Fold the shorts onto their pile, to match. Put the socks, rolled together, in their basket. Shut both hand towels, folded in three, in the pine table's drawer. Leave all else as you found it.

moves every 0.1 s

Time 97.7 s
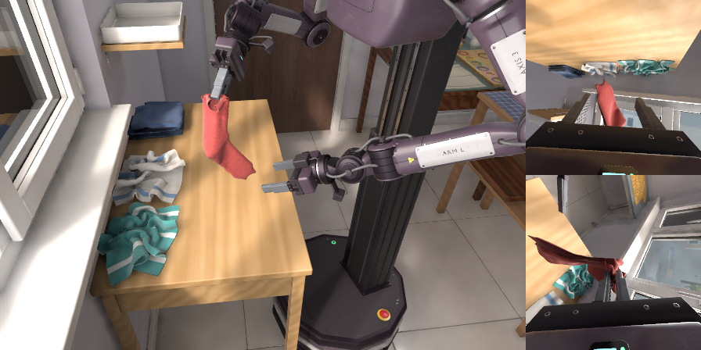C540 R476610449472558423481418446008e540604555 L507657438415543531467503406077e623587388

hold
hold
L501500500
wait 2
L499494505499499499505
L498488510499497497504
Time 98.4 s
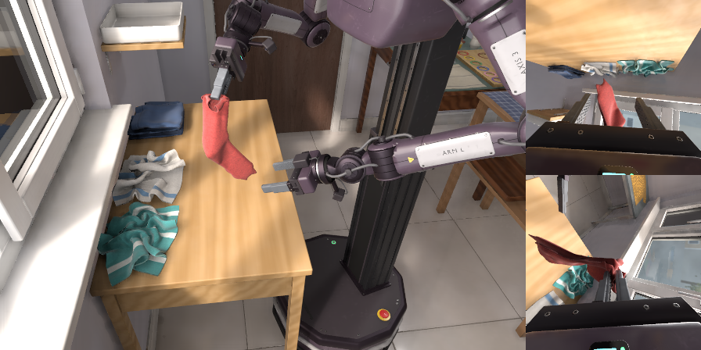C540 R476610449472558423480418446008e540604555 L506656439415543531467503406077e623587388

L496487514498497494500
L494488516498496493503
L492490516498496493500
L492494515498496494500
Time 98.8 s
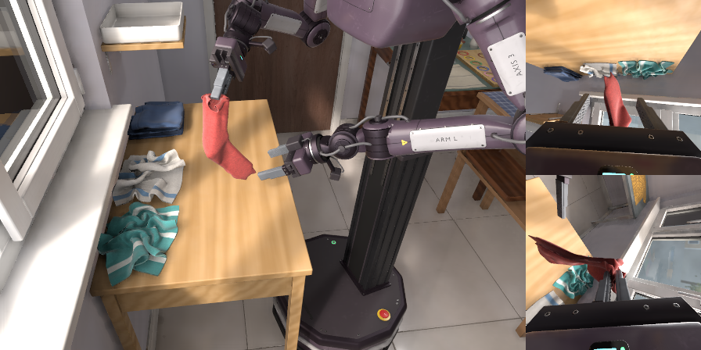C540 R476610449472558423480418446008e540604555 L504651445418552525473504404082e623590392

L490499512498497496500
L488503509499499498500e483511503
L484508507500500499500e476511496
L482513506e474512498
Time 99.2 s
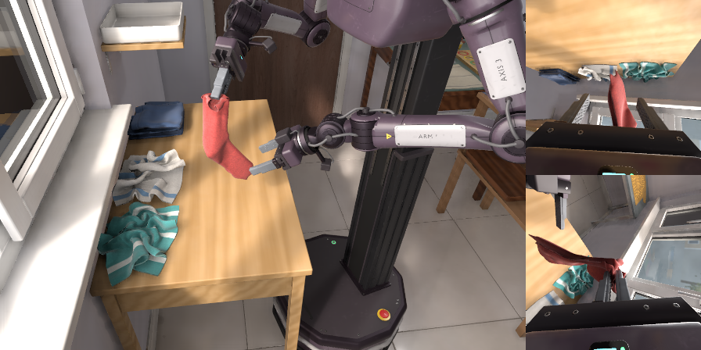C540 R476610450472558423480418446008e540604555 L497653449420556522476503403082e616595395

L482514507e474511499
L483513507500500500503e475509499
L483512506e478509503
L484512505500500500496e480508504
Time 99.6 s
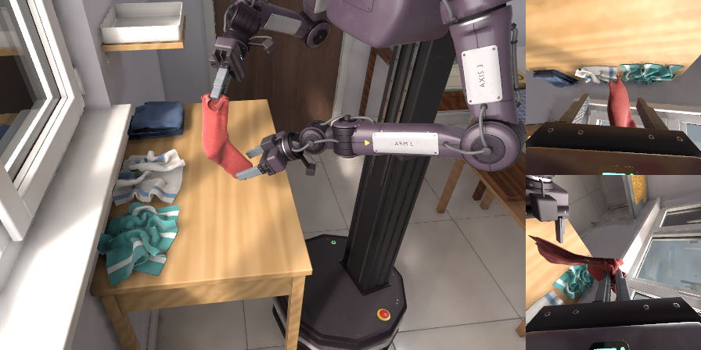C540 R476610449472558423480418446008e540604555 L489659452420556522476503403082e605599395

L485512506e480507505
L485512505500500500495e480506504
L488509504e484505503
L492505502
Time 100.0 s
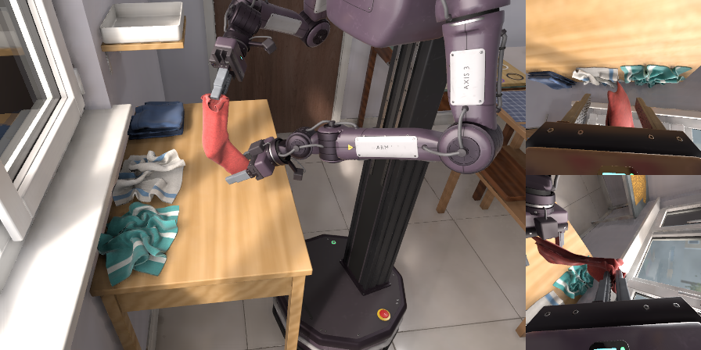C540 R476610450472558423480418446008e540604555 L482665454420556522476503403077e597602397

L497502501
hold
hold
hold
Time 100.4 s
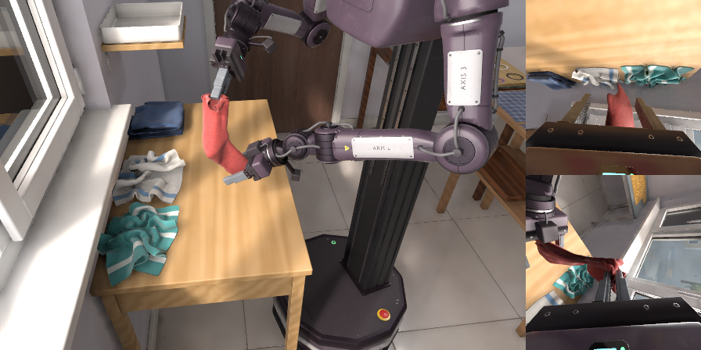C540 R476610450472558423481418446008e540604555 L481665454420556522476503403077e596602398

R501500500
hold
L500499500500500500487
hold
L501498501
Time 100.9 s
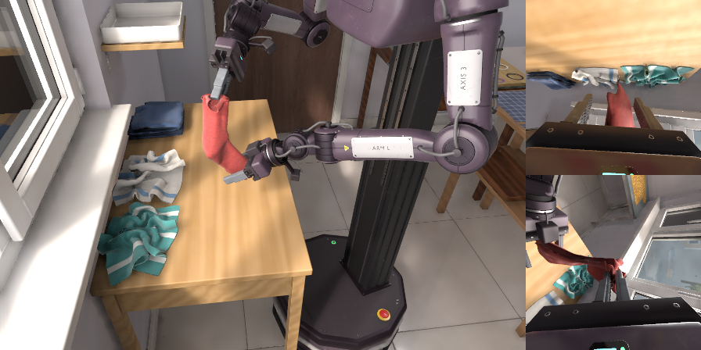C540 R476610450472558423480418446008e540604555 L481665454420556522476503403065e596603398

hold
L501499500
hold
L501499500500500500487
L501499500
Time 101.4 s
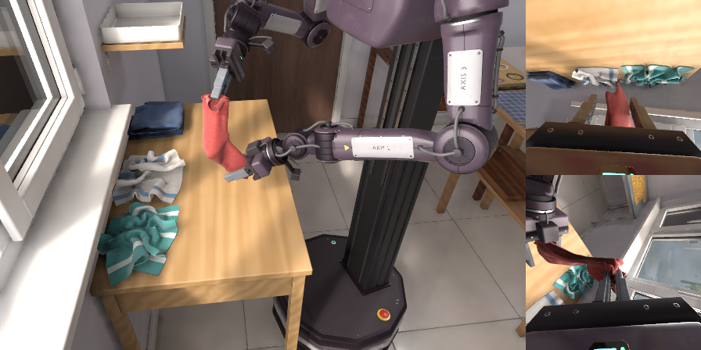C540 R476610450472558423480418446008e540604555 L481665454420556522476503403051e596602397

hold
hold
L501499500500500500488
hold
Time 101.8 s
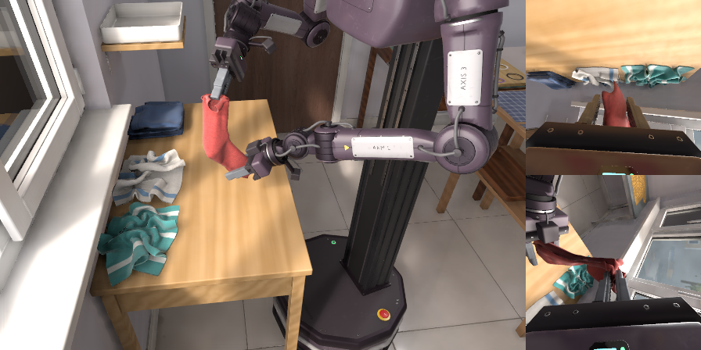C540 R476610450472558423480418446008e540604555 L481665454420557522476504403039e596602397

hold
hold
L500499500500500500487
hold
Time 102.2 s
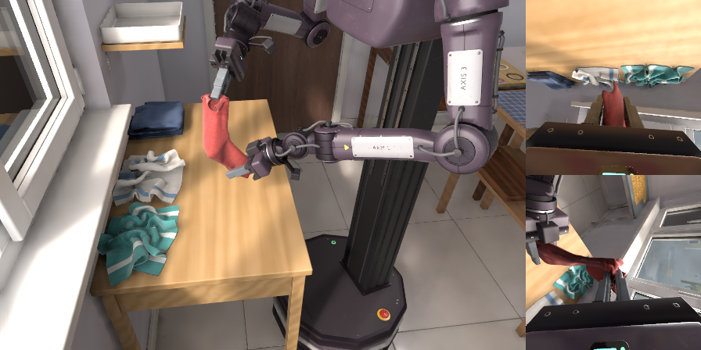C540 R476610450472558423480418446008e540604555 L481665454420557522476504403026e596602397

hold
hold
L501499501500500501487
hold
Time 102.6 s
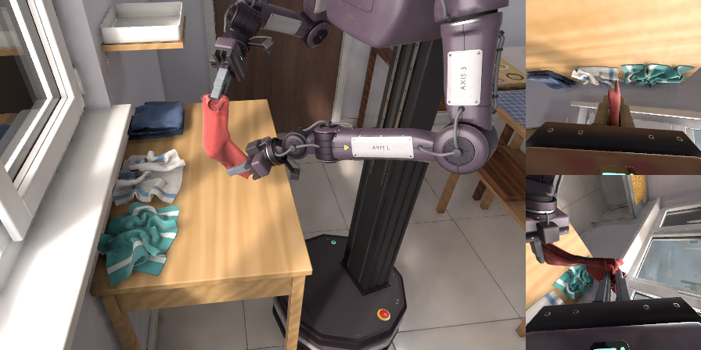C540 R476610449472558423480418446008e540604555 L481664454420556522476503403013e596602397

L501499500
hold
L501499500500500500494
L501498500500500500494
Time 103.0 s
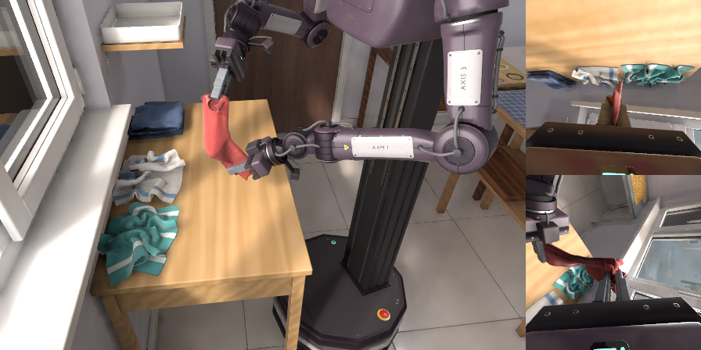C540 R476610450472558423480418446008e540604555 L481664454420556522476503403005e596602397

hold
hold
hold
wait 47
R502500500 L501500500504498499500
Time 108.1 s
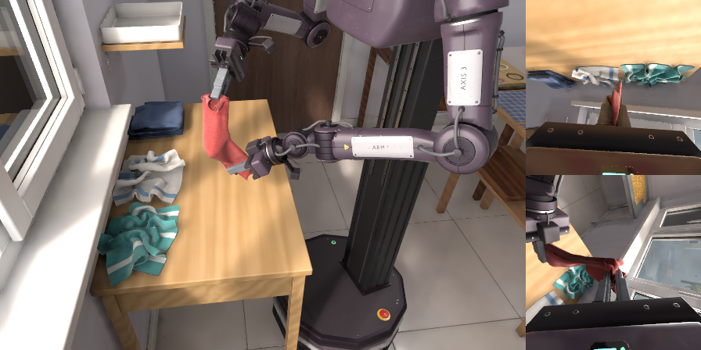C540 R476610450472558423480418446008e540604555 L481664454420556522476503403005e596602397

R503501500 L500499500508495498500
R503501499 L500499501511492498500
R504502499 L500499501514491498500
R504502500499500500500 L500498500515490498500
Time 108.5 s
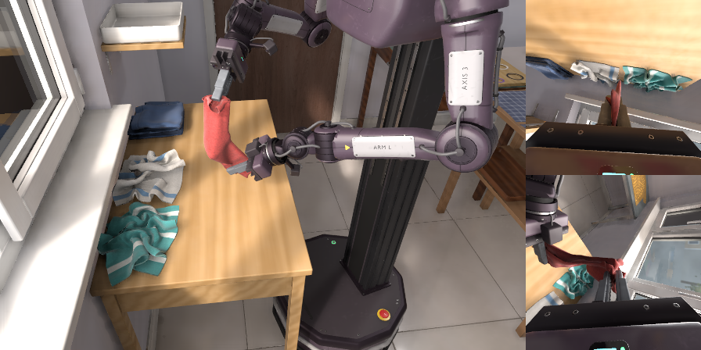C540 R477611449472558423481418446008e541604555 L480664454419555522487520403005e598603400

R504501500 L500498500515490498500
R503501500 L500498500515490498500
R503501500 L500499500515490497500
R503501500499499500500 L500500501515491497500
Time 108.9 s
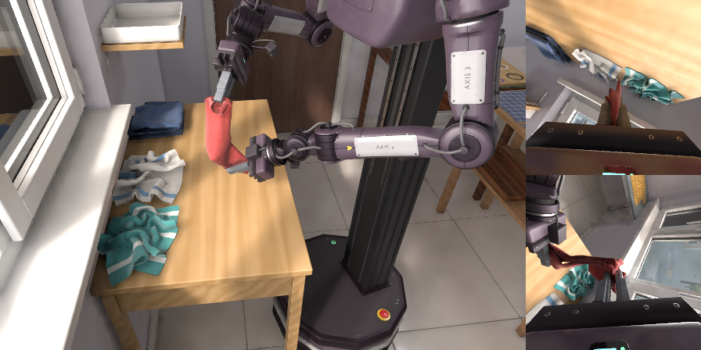C540 R478611449472557423480418446008e543603555 L480663454418553522503543410005e601604404

R503501500 L500499500515491498500
R503501500 L500499500516491498500
R503500500500500501500 L500498500516491497500
R503500500 L500499500515491497500
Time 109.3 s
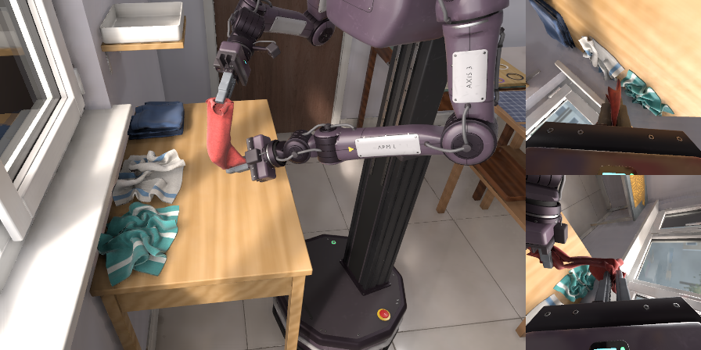C540 R478612449473556422481417447008e544603556 L479663454417550523517563424005e603604407

R503501500 L500499500515491497500e506501513
R502501500 L500498500516491498500
R503501500 L501498501516491498500
R503501500499499500500 L500499500515491497500
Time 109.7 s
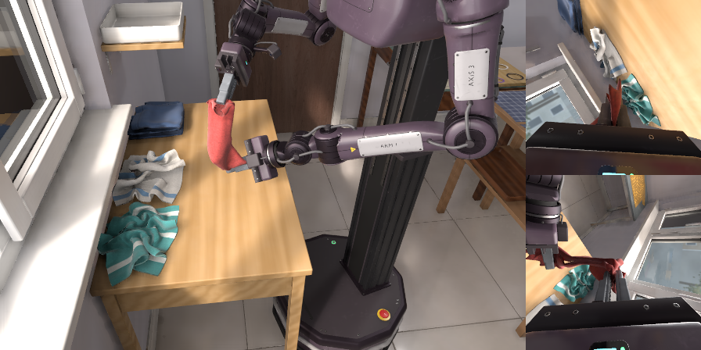C540 R479613449472556422481417447008e545603556 L479663454415548523529578444005e605605413

R503501500 L500498500515492497500
R503502500 L500498500516492498500
R503501500 L500498500516492497500
R503501500 L500498500516492497500
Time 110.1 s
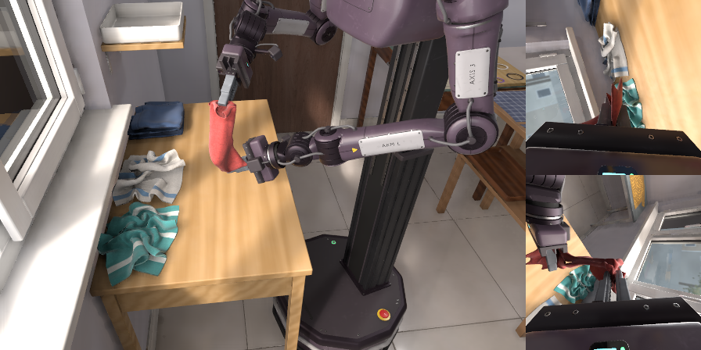C540 R480614449473556421482417447008e546603557 L479662454414546524538587469005e606605417

R503501500 L500498500516492498500
R503502499 L500499500516492497500
R503502499499500501500 L500499500516492497500
R503501500 L500499501516492497500
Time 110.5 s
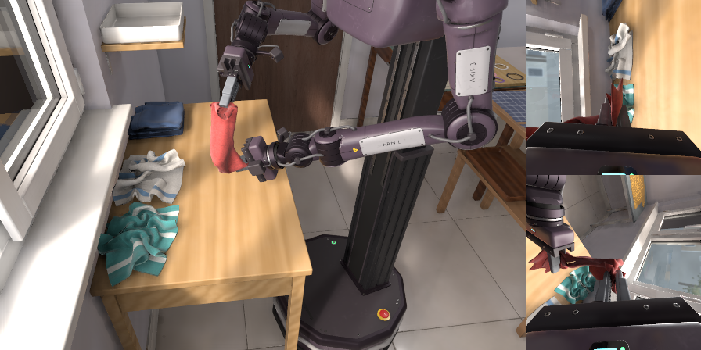C540 R481615449473555421482416448008e548602557 L478662454413543524544590496005e607605421

R503501500 L500498501516492497500
R502501500500499500500 L501498501516492497500
R502501500 L500498499516492497500
R502502500 L499498500516493498500e500499513
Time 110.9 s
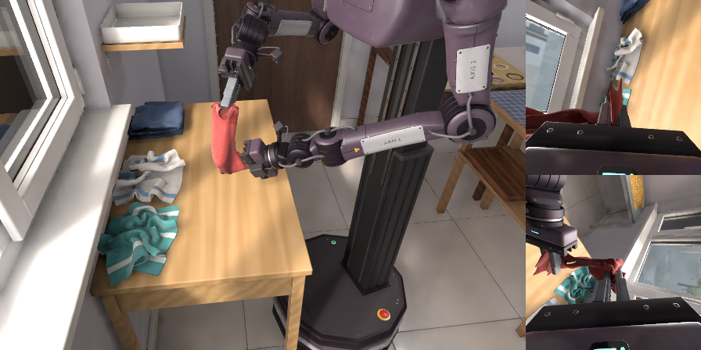C540 R481615449474555421483416448008e548602558 L478661455412541524546585524005e608604426

R503503500 L500499500516493498500
R503502500499500500500 L501499500516493497500
R503502500 L501498500516493497500
R502502500 L500498500516493497500
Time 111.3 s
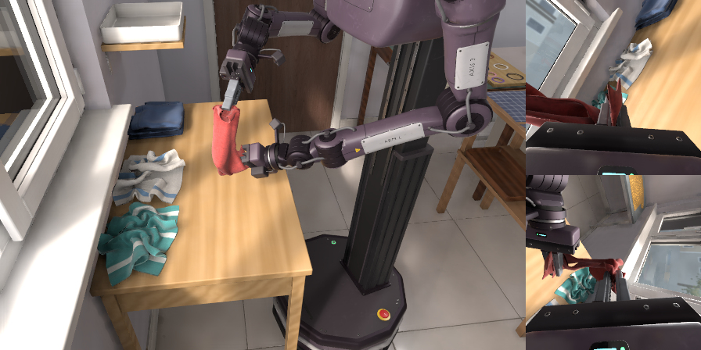C540 R482617449474554420483416449008e550602558 L477661455411538524545574549005e609604431

R502502499 L500499500517493497500
R503502499500499501500 L500499500517493497500
R503502500 L500498500516493497500
R503502501 L500498500516494497500
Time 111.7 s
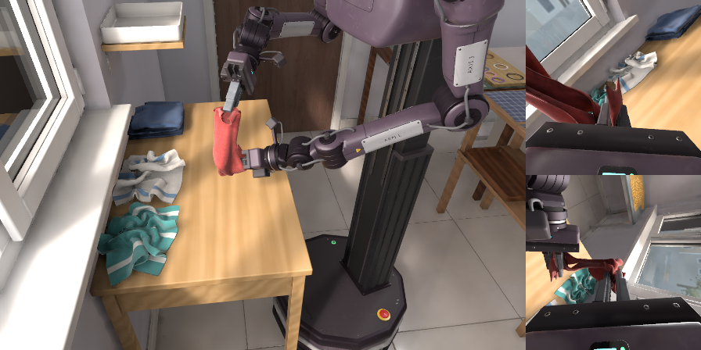C540 R482618449474554420484416449008e551601558 L477661455410536524542556571005e608603436

R502502500499500500500 L501498500517494497500
R502503500e505501497 L501498500517494497500
R503503500 L500499500517494497500
R503502499 L501499500517494497500
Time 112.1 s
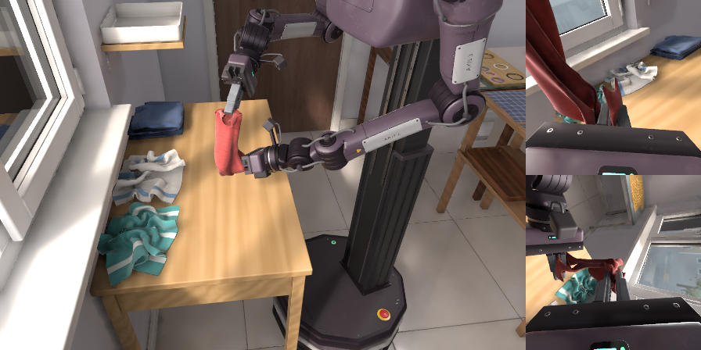C540 R483619449474553419483415449008e553602558 L477660455409534525536533587005e608603440

R502501499 L501499500516494497500
R502502500 L501499500516494497500
R502502500 L500498499517494497500
R502502500499499501500 L500498500517494498500e498499504
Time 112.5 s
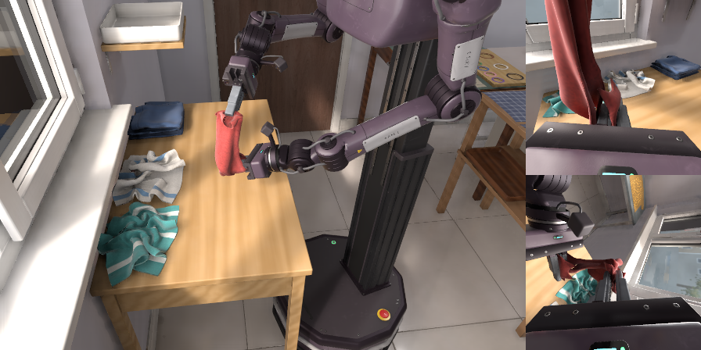C540 R483620449474553419483415449008e553601558 L476660455408532525529508595005e607602444

R503502500 L500498500517494497500
R502503500 L500498500517495497500e498500503
R502502500 L501498500517495497500e499501498
R502502500 L500499499517495497500e500502495
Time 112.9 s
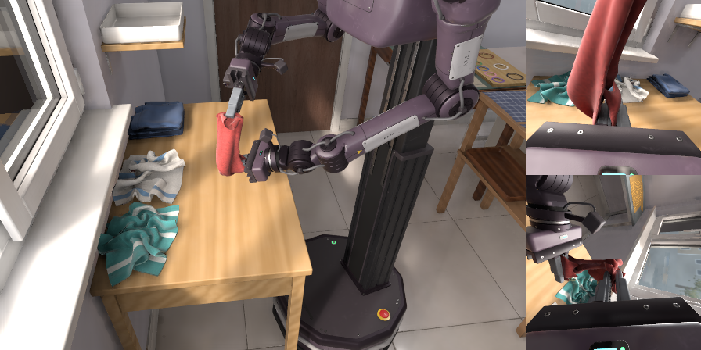C540 R484622449474552419484415450008e554601559 L476659455408529525520481596005e606602444

L500499500517495497500
R502502500 L500499501517495497500e498500503
R502502500499500500500 L500498501516495497500e499500498
L500498500513496498500
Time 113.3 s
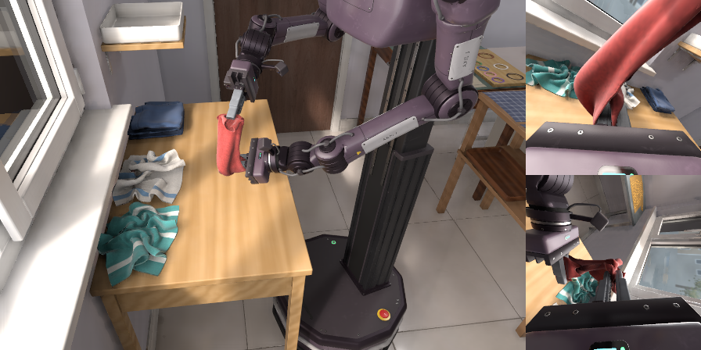C540 R484623449474552418484415450008e555601559 L476659455407527525511456589005e606602444

R501500500 L501499499509497499500
hold
L501500500501500500500
hold
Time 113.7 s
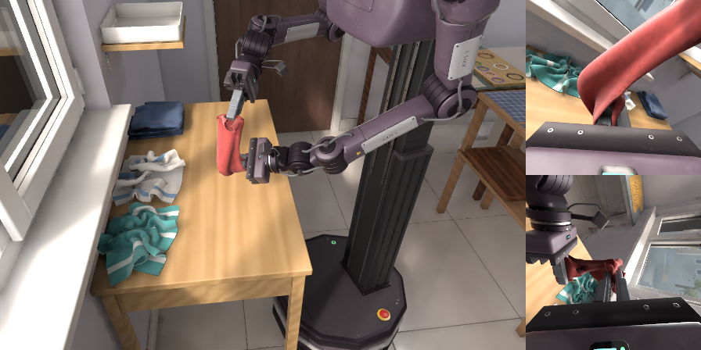C540 R484623449474552418484414451008e555601559 L475659455407526525508449586005e605602445

hold
hold
L502499500
R502499499
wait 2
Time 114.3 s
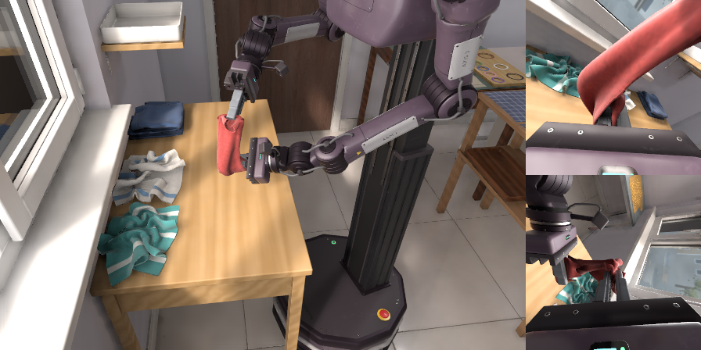C540 R484623449474552418484414451008e555601559 L476659455407526525509449586005e605602445

hold
hold
R502500500 L501499500505499499500
R502501500 L501499500510497498500e500501496
R502502500 L500499500514496497500
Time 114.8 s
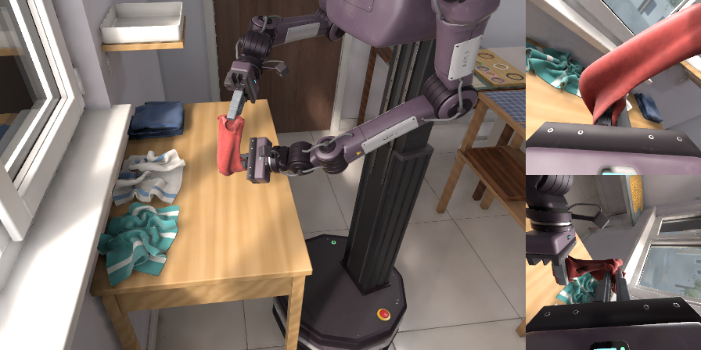C540 R484623449474552418484414451008e556601559 L476659455406525525505441580005e605602444

R503503500500499501500 L500499499516496497500e498501499
R502503500 L500498500517496497500
R502503501 L501499500517496497500e499501496
R502502501499500500500 L500498500518496497500
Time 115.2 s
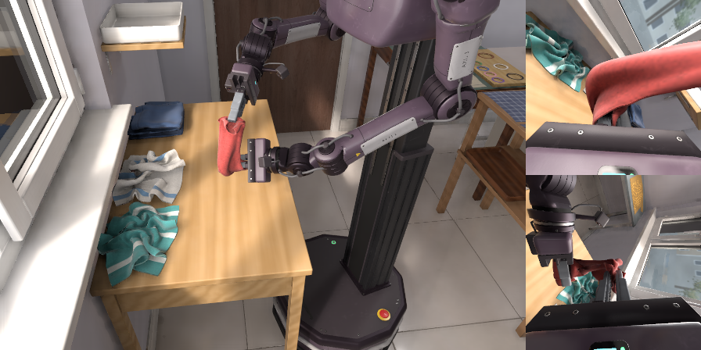C540 R485625449475551418485414451008e556600559 L475659455406523525497422562005e605603444

R502502500 L500498499518496497500
R502502500 L500498500517496497500e499501499
R502502500 L500498500517496497500
R503502500 L500498499517496497500e498501501
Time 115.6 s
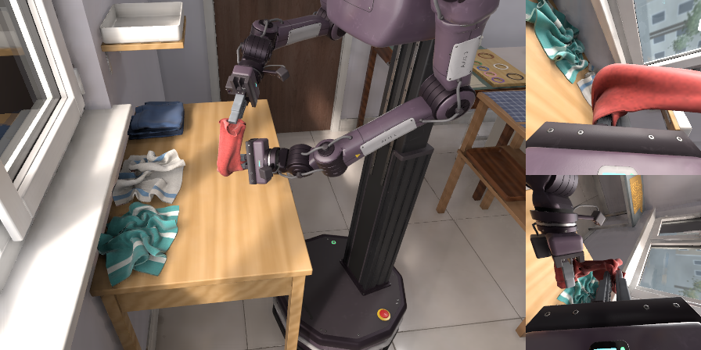C540 R485626450475551418485414451008e557600559 L475658455405521525490408538005e604603444

R503502500 L500499500518496497500e498501498
R502502500499499500500 L501499501518497497500e499502495
R502502500 L501499500517497497500
R502502501 L501498500517497497500e498500502
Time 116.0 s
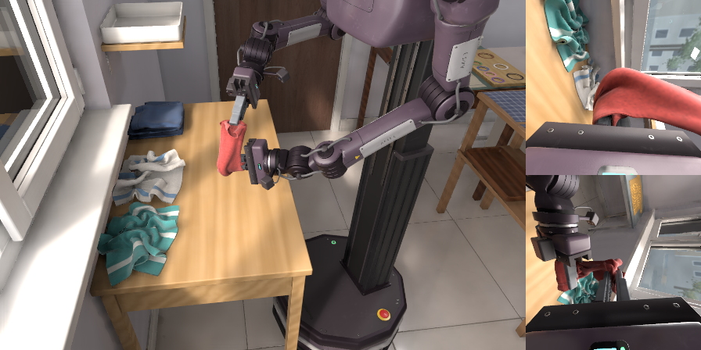C540 R485627450476550417486414452008e557600560 L474658455405518525484402511005e604603444

R502502501 L500498500518497497500e499500498
R502502501 L500499500518497497500
R502502500 L501499500517497497500e499501498
R501503500 L501498500517497497500e501501495
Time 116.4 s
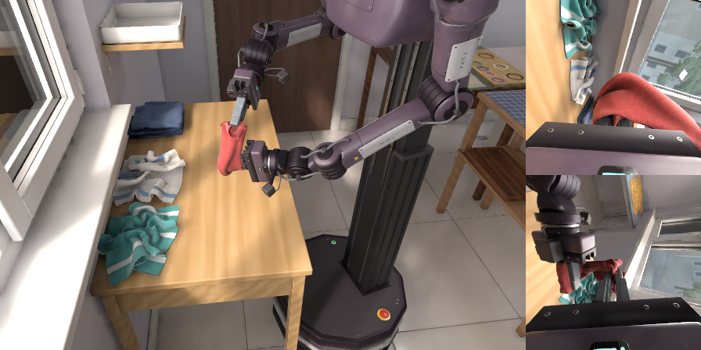C540 R486628450476550417486414452008e558600560 L474657456405516525480403484005e603603443

L501498499518497497500
R501502500499500501500 L500499499518497497500
R501503500 L500498500518498497500e498501500
R501502501 L501498500518498497500e500501496
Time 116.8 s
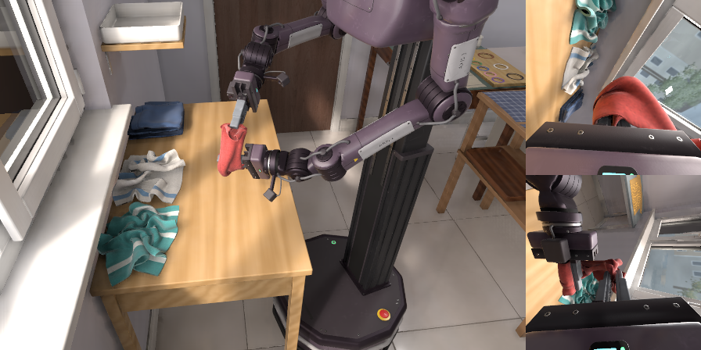C540 R486630450475549417486413453008e558600560 L474657456404513526476413457005e602604443

R501502501500499500500 L501499500517498497500
R502503500 L500499500517498496500e498500501
R501503500 L500498500518498496500e499501497
R501502500499500500500 L500498500518498497500
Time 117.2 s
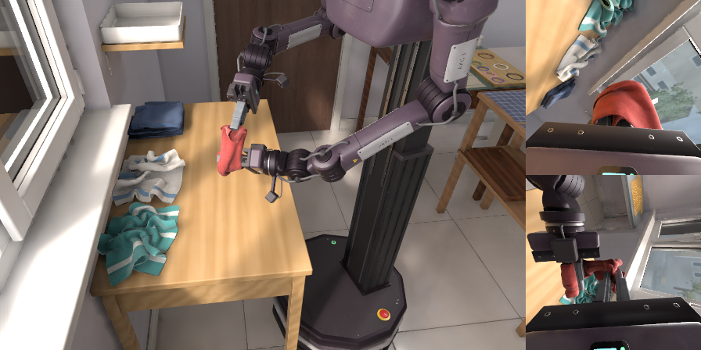C540 R485631451476549416486413453008e558599560 L474656456404511526474429434005e602604443

R501501501 L501499499518498497500
R500502501 L501498499518498497500e499501497
R500502501 L500498500517498497500
R501502500 L500499500517498496500
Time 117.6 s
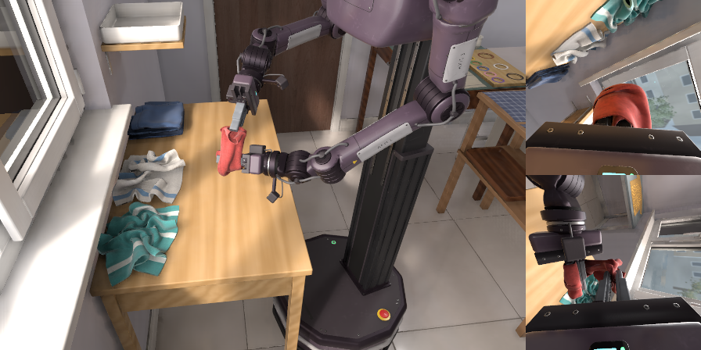C540 R485632451476549416486413453008e558599561 L473656455404509526473451417005e601604443

R501502501 L501499500518498496500e499501499
R501502501499499501500 L501499501518499496500
R501502501 L501499500518499496500e499501498
R500501501 L500499500518499496500
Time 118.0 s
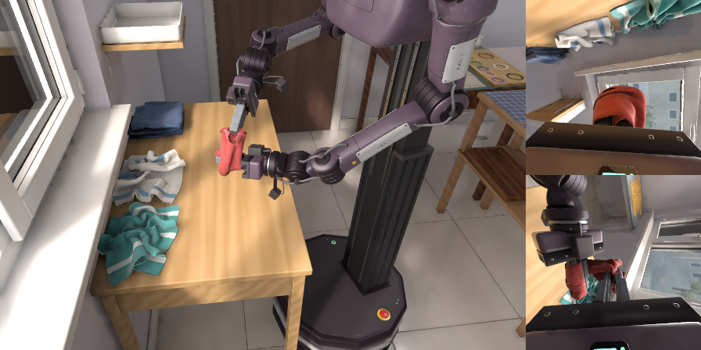C540 R485634452476548416487412454008e558599561 L473656456404508526473478406005e601604443

R500501501 L500498500517499496500e499500498
R500502500 L500498500517498495500
R500502500 L501499500517498495500e500500500
R500502501499500500500 L501499500517499496500
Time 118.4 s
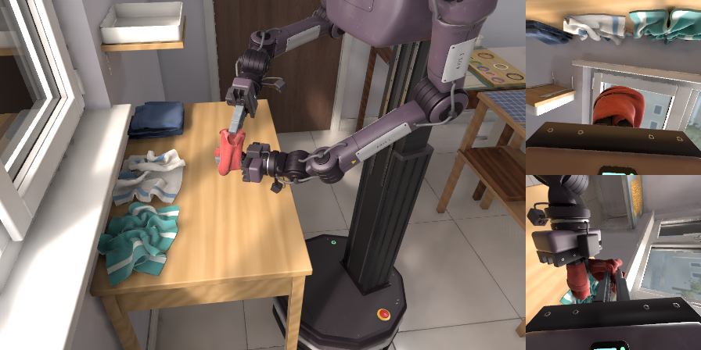C540 R484635452476548415487412454008e557599561 L473655456404508526474505403005e600604443

R499501501 L501499500517499496500e499501499
R499501501 L501499500514499496500
L501499499509499497500e500501498
R501500500 L501499500504500499500
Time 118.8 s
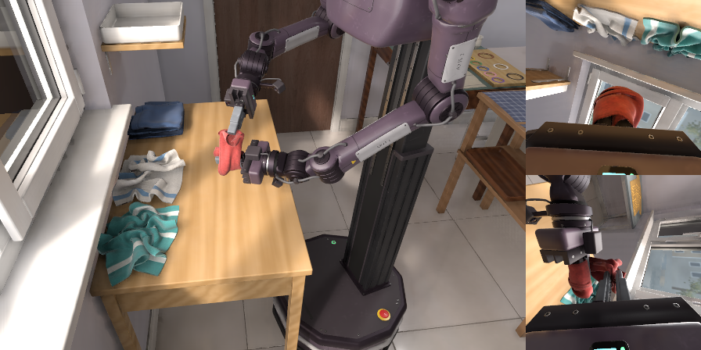C540 R484635452477547415487412454008e557599561 L473655456404508526476524406005e601604443

L501500500
L501500499
hold
hold
L501500499501500500500
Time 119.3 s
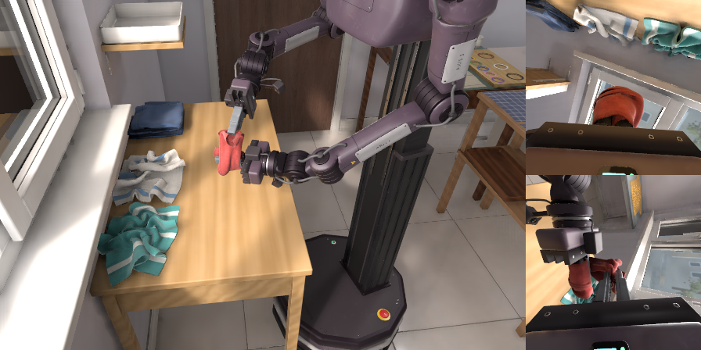C540 R484636452477547415487412454008e557599561 L473655456404508526476524406005e600604442

hold
L501499500
hold
hold
R502501504499499501500
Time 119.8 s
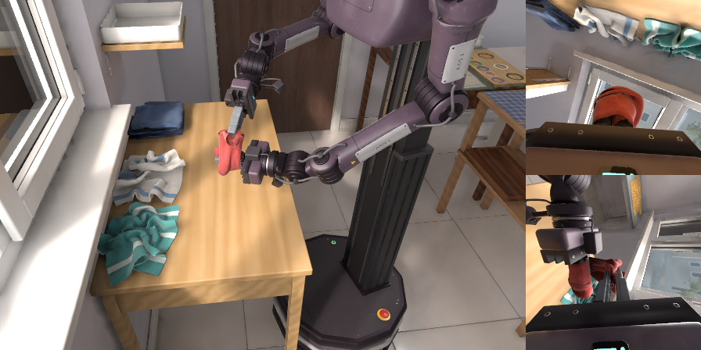C540 R484636452477547415487412455008e557599561 L472655456404508526476525406005e600604442

R502503508497498501500
R502506511496497501500
R501508513496496501500
R502509512495496501500
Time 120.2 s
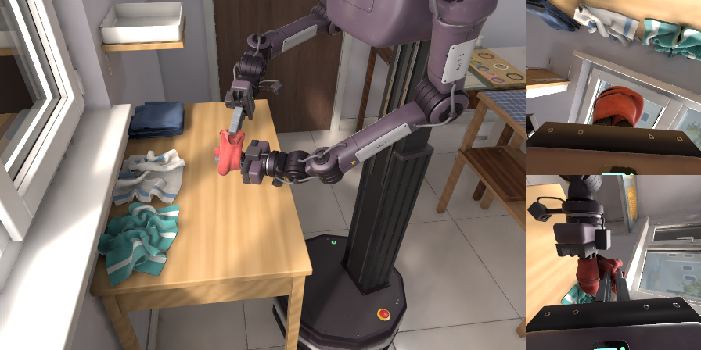C540 R484639458480542411491409459008e556598564 L473655456404508526476525406005e600604442

R502510510495496501500
R503511509495496501500
R503512509494496501500
R503514508494496501500
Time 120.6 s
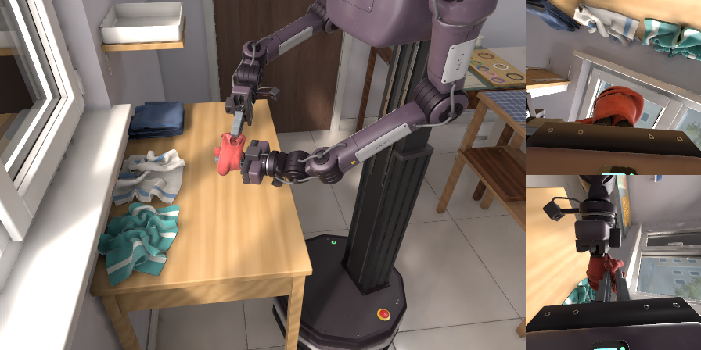C540 R485644462485534407494406467008e554597567 L472655456404508526476525406005e600604442

R503514506494496502500
R503514504493496502500
R502514503493496501500
R502512502494497500500
